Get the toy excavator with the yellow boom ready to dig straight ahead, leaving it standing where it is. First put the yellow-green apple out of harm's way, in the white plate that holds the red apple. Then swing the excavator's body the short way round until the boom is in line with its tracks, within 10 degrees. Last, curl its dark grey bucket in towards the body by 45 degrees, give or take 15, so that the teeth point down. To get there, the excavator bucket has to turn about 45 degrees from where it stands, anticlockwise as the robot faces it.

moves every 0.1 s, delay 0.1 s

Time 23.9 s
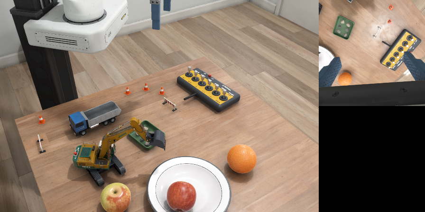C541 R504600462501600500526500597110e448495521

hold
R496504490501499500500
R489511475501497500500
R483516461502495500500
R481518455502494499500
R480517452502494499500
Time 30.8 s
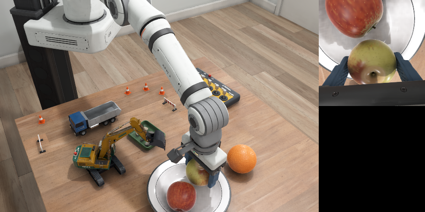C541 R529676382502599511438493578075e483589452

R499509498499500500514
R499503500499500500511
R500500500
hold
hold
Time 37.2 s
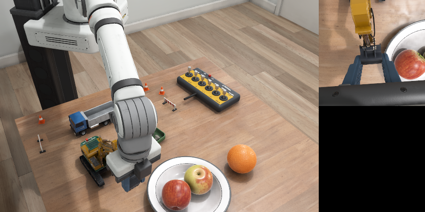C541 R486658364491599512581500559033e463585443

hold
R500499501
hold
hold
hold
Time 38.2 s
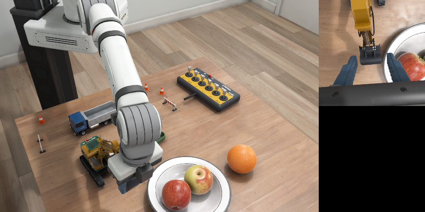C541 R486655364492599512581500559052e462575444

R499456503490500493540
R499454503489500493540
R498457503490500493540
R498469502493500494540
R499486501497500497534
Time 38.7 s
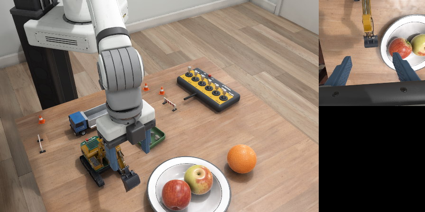C541 R485632365504600494580500559080e457544454

hold
R501500500
hold
hold
hold
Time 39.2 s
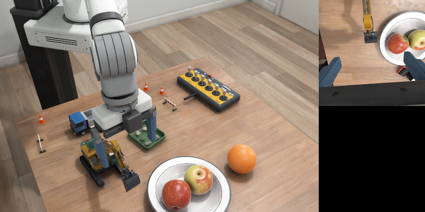C541 R485630366506600493580500559110e457543455

hold
hold
hold
hold
hold
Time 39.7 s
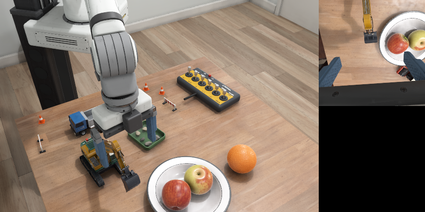C541 R485631366506600493580500559110e457543455

hold
hold
hold
hold
hold
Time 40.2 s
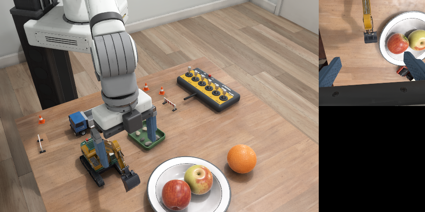C541 R485631366506600493580500559110e457543455

done
